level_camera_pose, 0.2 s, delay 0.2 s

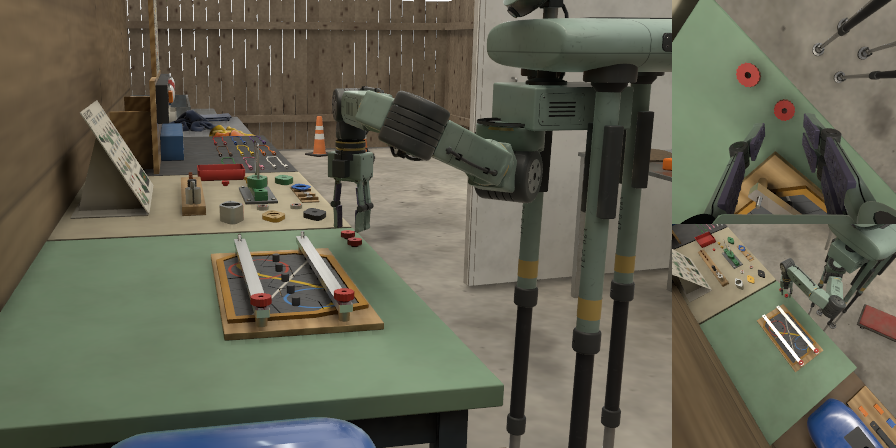R 31 368 1627, 0 100 0, 83 0 -55, 48. Base. Camera 428, 0 22 97, 100 0 0
R508592657500600500583500445048 B500500500

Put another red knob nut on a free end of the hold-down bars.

R510600660500600500583500445048
